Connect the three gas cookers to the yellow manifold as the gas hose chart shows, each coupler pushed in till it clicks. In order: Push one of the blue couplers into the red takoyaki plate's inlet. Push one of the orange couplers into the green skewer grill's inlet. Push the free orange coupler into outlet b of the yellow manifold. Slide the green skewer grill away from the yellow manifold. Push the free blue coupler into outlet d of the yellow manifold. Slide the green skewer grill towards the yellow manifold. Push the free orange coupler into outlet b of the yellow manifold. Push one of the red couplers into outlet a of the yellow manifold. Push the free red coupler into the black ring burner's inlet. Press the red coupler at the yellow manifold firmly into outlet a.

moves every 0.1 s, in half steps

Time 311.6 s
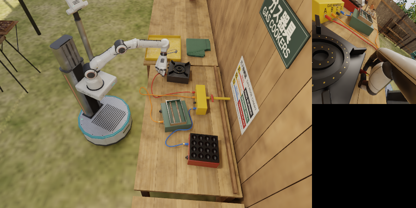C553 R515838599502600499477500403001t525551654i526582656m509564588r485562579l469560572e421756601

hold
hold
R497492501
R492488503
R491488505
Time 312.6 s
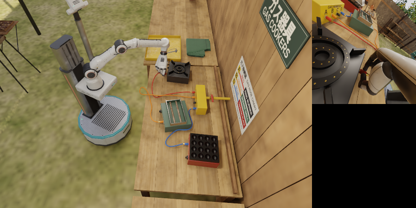C553 R515836600502600499477500403001t525551654i526582656m509564588r485562579l469560572e421755601

hold
R503496497
hold
hold
R503496499500502500500
R504496500498504499500
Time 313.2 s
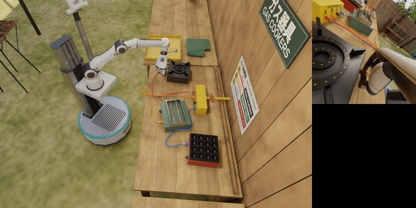C553 R515836600502600499476500403001t525551654i526582656m509564588r485562579l469560572e421756601

R504496500499504497500
hold
R503496497500502500500
R505496498500504500500
R505496498499504497500
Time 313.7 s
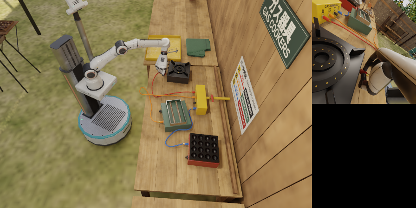C553 R516836600503600499472500404001t524551654i526582656m509564588r485562579l469560572e422758601

R505496498499504497500
hold
R505496498500504500500
R505496498
R505498498501504498500
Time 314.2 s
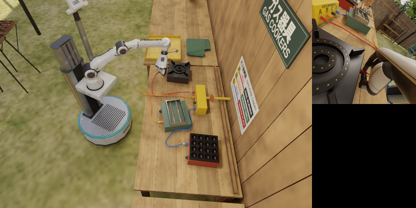C553 R516836601504600499469500405001t524551654i526582656m509564588r485562579l469560572e422759602

R507498499503504497500
R510496498
R507498499495498502500
R507496499488496503500
R507496499500500500500
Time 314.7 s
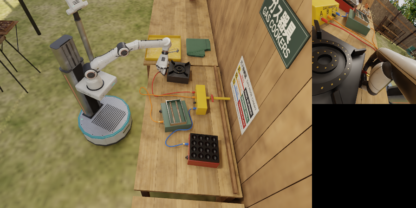C553 R517836601504600496469497405001t524551654i526582656m509564588r485562579l469560572e424763603

R508496497515504496500
R509496495508502497500
R508496497496498500500
R507496499493496501500
hold
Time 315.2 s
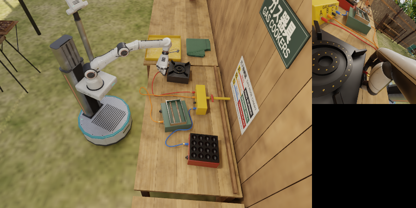C553 R518836601505600498468500405001t523551654i526583656m509564588r485562579l469560572e424763602

R505496498t503515492i503484491
hold
hold
R503498497
R502498494
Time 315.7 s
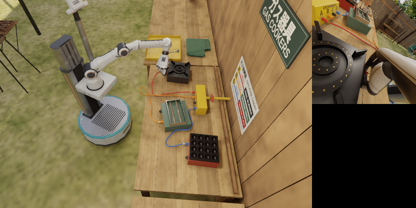C553 R518836601505600498468500405001t522552654i525583656m509564588r485562579l469560572e424764602

R501498492
hold
R502498494
R505498493
hold
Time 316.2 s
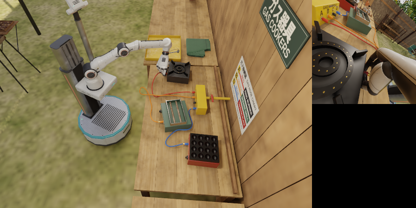C553 R519837600505600498468500405001t521552654i525583656m509564588r485562579l469560572e425763602

hold
hold
hold
R501494498498498495500
R501494498495496491500
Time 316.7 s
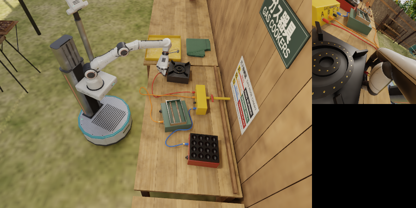C553 R519837600507600497469500405001t521552654i525583657m509564588r485562579l469560572e424762602

R501492498496496489500
R503492499496496489500
R503492497496496489500
R506492496498494490500t506515492
R506492496500494491500
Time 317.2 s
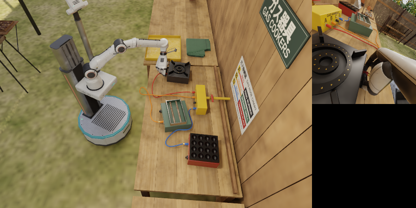C553 R519837600515599495473499404001t521552654i525583657m509564588r485562579l469560572e419754602

R505490498499496493500
hold
hold
R507490499500498500500
hold
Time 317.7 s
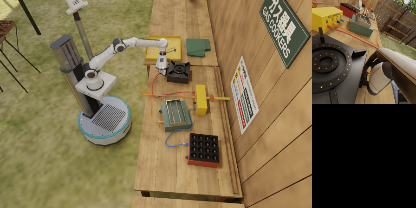C553 R520837599517598495475499403001t522552654i525583657m509564588r485562579l469560572e418752602

hold
R504492500
hold
R503494499
R499496497t505511495i503487493
R499496497500502500500t502504499i501495498
R501496498500502500500t500499500i500501500
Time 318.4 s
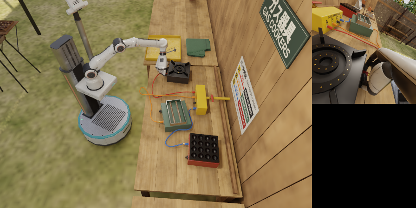C553 R520837599518598495474499403001t523551654i526583657m509564588r485562579l469560572e418752602

Ri499502500
Rt500498500i500502500
Rt500497500i500503500
Rt500495500i499504500m500499503r500499502l500499502
Rt501495500m500499508
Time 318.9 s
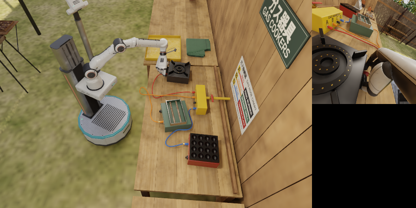C553 R520837599518598495474499403007t522548654i525588657m509564589r485561580l468559572e418753602

Rm500499508r500497508l501497507
Rt501498501m500500509r500498505l502496506
R496498498499500497500t501499501m500499508r500498509l501498507
R490506498496500489500m500500503r500499507l501499505
R487512499495502481500m500500503r500499506l500501504
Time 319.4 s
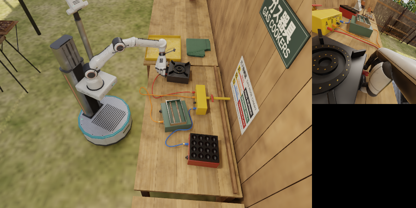C553 R519838599523597493474499403011t524544655i525589657m509562602r486558592l469555583e417750602

R489508500497502486500m500500503l501500503
hold
hold
Rt500503500i500496500
Rt500505500i501494500
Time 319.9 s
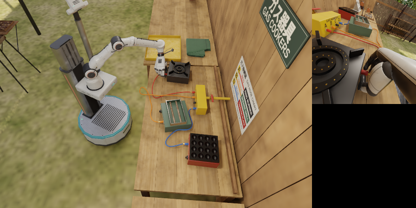C553 R519839599527596492473499404008t524546655i525588657m509562605r486557594l470555585e415748602

Ri501494499
Rt500503500i501494499
Rt500501499i500497499
Rt501508496i501491495m500500497r500500497l500501497
Rt502514492i503485491m500500495r500500496l501500496
Rt502516492i503483491r500500496l501501496
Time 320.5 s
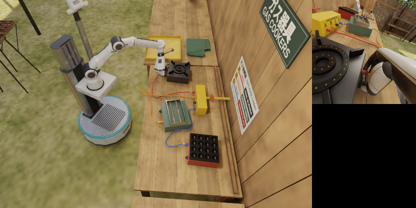C553 R519839599527596492473499404002t524549653i526582656m509562601r486557590l470556581e415748602

Rt502517492i503483491m500500495r500500496l501501496
Rm500500496r500501496
Rm500500496r500501496l501501497
Rm500500496r500501496l500501497
Rm500500496r500501496l500501497
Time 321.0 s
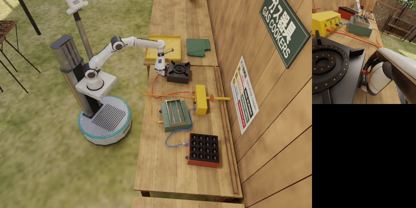C553 R519839599527596492473499404001t524550654i526582656m510562594r486558584l470558576e415748602

Rm500500496r500501496l500501497
Rm500501496r500501497l500501497
Rr500501497
hold
Rm500501499r499502499
R496494500
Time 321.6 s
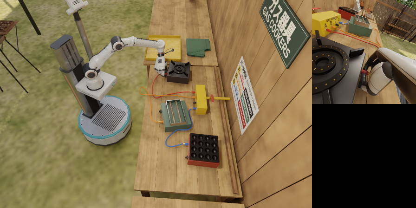C553 R519839599527596492473499404002t524550654i526582656m510563589r486560580l469559573e415748602

hold
hold
hold
R497496501498502499500
R501494503498504499500
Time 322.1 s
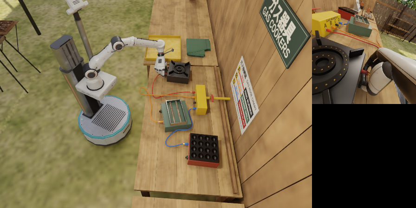C553 R519839599527596492473499404002t524549654i526582656m510564589r485561580l469559573e415748602

R506494502501506498500
R508494501501506498500
R515494500500506500500
R520494498498506499500
R517496496
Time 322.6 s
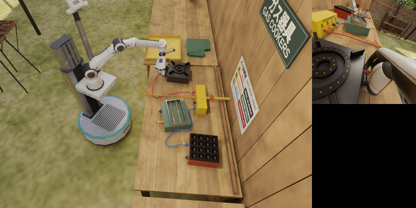C553 R521839599526596490466499406001t521551653i525583656m510564589r485561580l469559573e418753603

hold
hold
R500494500500496500500
R494496499
R491496500500496500500
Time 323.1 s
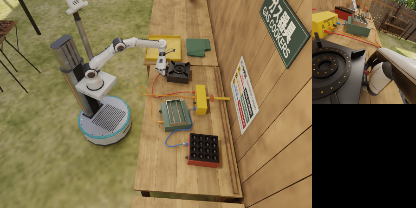C553 R521839599527596490468499405002t522551653i525583656m510564589r485561580l469559573e418752603

R487494499500496500500
hold
hold
R491496500500500500500
hold
hold
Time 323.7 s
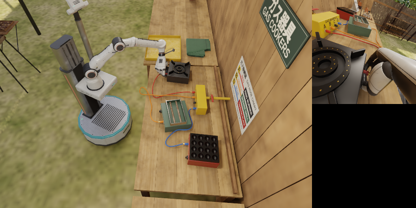C553 R521839599527596491470499405002t523550653i526582656m510564589r485561580l469559573e416750602

R494496499500498500500t502512494i503487493r500501499
R496496498t501504498i501495498r500500499
R496496498t500499500i500501500r500499500
Rt500499500r500499500
Rt500499500i499502500
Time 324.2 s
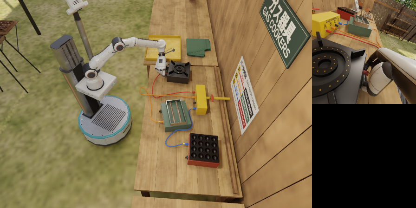C553 R520839599527596491471499404005t523548654i526584657m510564589r486560580l469559573e416750602

R498496499t500498500r500501500
Rt500494500i499506499m500499503r500500502l500499502
Rt501493501i499508499m500499508r500499502
Rt501496501m500497510r500498508l501498507
Ri500502500m499499510r500499506l501499505
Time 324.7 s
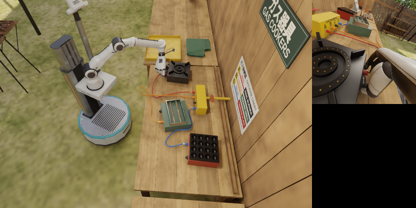C553 R521839599527596491471499404015t524541654i524592656m510562597r486559584l469557576e416750602

Rm499500508r500499504
R496494498r500500503l501498504
R491472500m500500503l501498504
R482444501500498500500t500499500i499501500r500500503l501499504
R474424500500496500500r500500503
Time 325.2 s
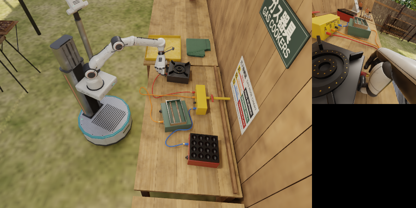C553 R519833599527596491472499404015t524541655i524593656m509561605r486558590l470555583e414746602

R466416494500494500500t500497500i500503500l500500502
R453416484501488503500t500495500i500504500r500499502
R438416473501480503500t500497500i500502500
R431420468501478503500t499493500i499506500
R431424468500476504500t500498500i500501500
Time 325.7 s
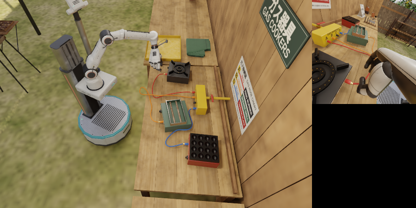C553 R506811594527596496486500401023t524536655i524597656m509562605r486557593l469555585e395726594

R432426462500474504500t499494503i499506503
R430432454503474503500t499498503i500501500
R428440445507474503500t497494508i498506508
R427448438510474502500t498498506i499501502
R425454432512474503500t498496507i498506509
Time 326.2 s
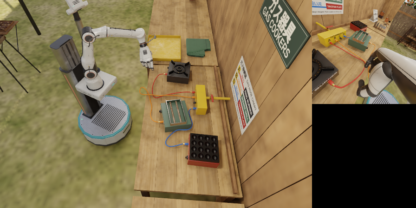C553 R489795583525596507510504401033t521529661i522604662m509562605r486557593l469555585e365712581

R426460429514474504500i499502503
R428462425514474502500t499495508i499507513
R432464425514474502500t501497505i500501502
R438466432513476501500t502497506i501501507
R446470444510480502500t501498504i500501502
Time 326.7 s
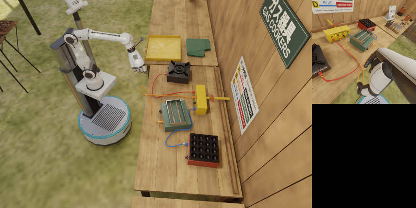C553 R468784562519594528537519409041t521523672i521609672m509562605r486557593l469555585e336711576

R456476455508484501500t497495504i500506505
R467482466506486501500t497489503i500512503
R482490481t499485502i500515502
R494496493t503488501
Rt502493500i500505500
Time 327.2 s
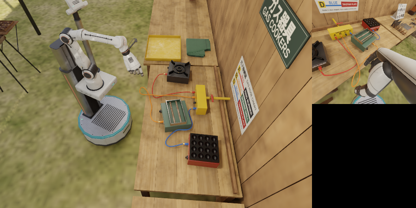C553 R461780555516592535546524415065t520508677i521626678m509562605r486557593l469555585e330712579

hold
hold
hold
R501502498
hold
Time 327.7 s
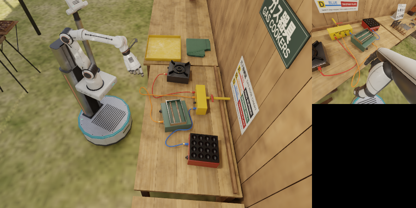C553 R461781555516593534546524414068t521505677i521627678m509562605r486557593l469555585e330712579

R498502499
hold
hold
hold
B504501500
B515505500
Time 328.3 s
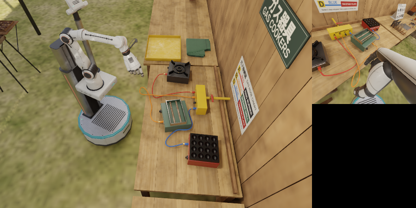C553 R461781555516593534546524414068t521505677i521627678m509562605r486557593l469555585e331712579

B529510500
B542514500
R505502498 B550516500
B551517500
B547516500
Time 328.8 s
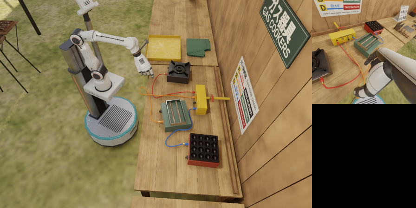C553 R485781551516593534546524414068t521505677i521627678m509562605r486557593l469555585e354712575

B539513500
B526508500
R494496499500500500500
hold
hold
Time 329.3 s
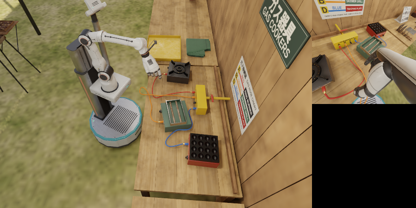C553 R497781549515593534546524414068t521505677i521627678m509562605r486557593l469555585e366712572

hold
hold
hold
hold
R520510498498506499500t500504500i500498500
